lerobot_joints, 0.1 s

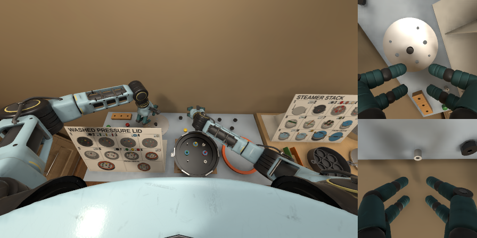R joints 21 23 -57 88 -13 -56 -22, 550 -105 85, 74 -1 -67, 2 100 0, 28, tips 19 -22 131, 19 22 131, -19 22 131, -19 -22 131. L joints 67 41 -92 93 71 -74 29, 468 172 132, 0 0 -100, -90 44 0, 28, tips 19 22 109, 19 -22 109, -19 -22 109, -19 22 109. Torso joints 907. Base. Head 0 60. Camera 121 1 730, 49 0 -87, 0 -100 0
{"right_j1.pos": 21.4, "right_j2.pos": 23.2, "right_j3.pos": -56.9, "right_j4.pos": 88.3, "right_j5.pos": -13.4, "right_j6.pos": -56.2, "right_j7.pos": -22.4, "right_grip.pos": 25, "right_thumb_x.pos": 18.5, "right_thumb_y.pos": -22.0, "right_thumb_z.pos": 130.8, "right_index_x.pos": 18.6, "right_index_y.pos": 22.1, "right_index_z.pos": 131.0, "right_middle_x.pos": -18.6, "right_middle_y.pos": 21.8, "right_middle_z.pos": 130.5, "right_ring_x.pos": -18.6, "right_ring_y.pos": -21.7, "right_ring_z.pos": 130.8, "left_j1.pos": 67.0, "left_j2.pos": 40.8, "left_j3.pos": -92.2, "left_j4.pos": 93.0, "left_j5.pos": 71.1, "left_j6.pos": -74.0, "left_j7.pos": 29.2, "left_grip.pos": 25, "left_thumb_x.pos": 18.6, "left_thumb_y.pos": 22.2, "left_thumb_z.pos": 109.1, "left_index_x.pos": 18.6, "left_index_y.pos": -22.3, "left_index_z.pos": 109.2, "left_middle_x.pos": -18.6, "left_middle_y.pos": -22.2, "left_middle_z.pos": 109.1, "left_ring_x.pos": -18.6, "left_ring_y.pos": 22.0, "left_ring_z.pos": 109.1, "t1.pos": 907.0, "forward.pos": 0.0, "left.pos": 0.0, "turn_left.pos": 0.0, "pan.pos": 0.0, "tilt.pos": 60.3}

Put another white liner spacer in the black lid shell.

{"right_j1.pos": 21.8, "right_j2.pos": 21.6, "right_j3.pos": -57.0, "right_j4.pos": 85.1, "right_j5.pos": -14.8, "right_j6.pos": -54.6, "right_j7.pos": -21.4, "right_grip.pos": 25, "right_thumb_x.pos": 18.5, "right_thumb_y.pos": -21.5, "right_thumb_z.pos": 130.8, "right_index_x.pos": 18.6, "right_index_y.pos": 21.8, "right_index_z.pos": 130.9, "right_middle_x.pos": -18.6, "right_middle_y.pos": 22.0, "right_middle_z.pos": 130.6, "right_ring_x.pos": -18.6, "right_ring_y.pos": -21.9, "right_ring_z.pos": 130.9, "left_j1.pos": 67.0, "left_j2.pos": 40.8, "left_j3.pos": -92.2, "left_j4.pos": 93.1, "left_j5.pos": 71.1, "left_j6.pos": -74.0, "left_j7.pos": 29.2, "left_grip.pos": 26, "left_thumb_x.pos": 18.6, "left_thumb_y.pos": 21.8, "left_thumb_z.pos": 108.9, "left_index_x.pos": 18.6, "left_index_y.pos": -22.2, "left_index_z.pos": 109.0, "left_middle_x.pos": -18.6, "left_middle_y.pos": -22.5, "left_middle_z.pos": 109.2, "left_ring_x.pos": -18.6, "left_ring_y.pos": 22.3, "left_ring_z.pos": 109.2, "t1.pos": 907.0, "forward.pos": 0.1, "left.pos": 0.1, "turn_left.pos": 0.0, "pan.pos": 0.0, "tilt.pos": 60.3}
